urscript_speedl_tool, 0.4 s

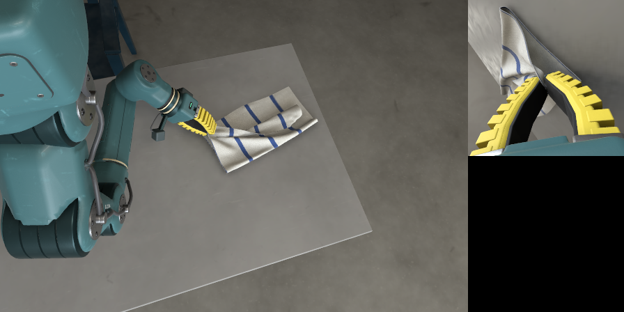R 15 788 372, 69 71 -15, -69 71 16, 0. Camera 817, 9 93 36, 100 -10 0

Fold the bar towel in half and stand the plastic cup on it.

speedl(in_tool([0.000, -0.004, -0.004, -0.24, 0.00, 0.00]), a=5)
rq_move(132)
